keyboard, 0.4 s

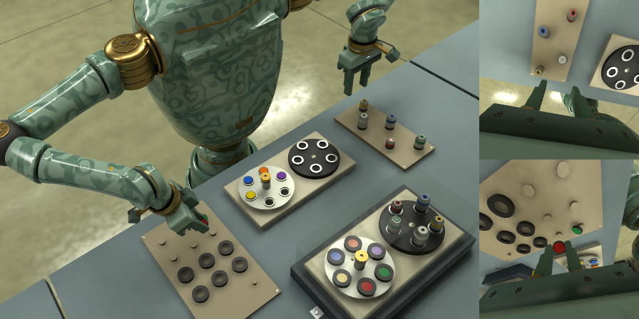R -160 842 572, 39 90 17, -40 0 92, 24. L 248 778 944, 0 100 0, -81 0 -59, 47. Camera 1764, -6 74 67, 100 8 0

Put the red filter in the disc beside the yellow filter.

R> d49 r18 w23 k4 q4 j7 x4
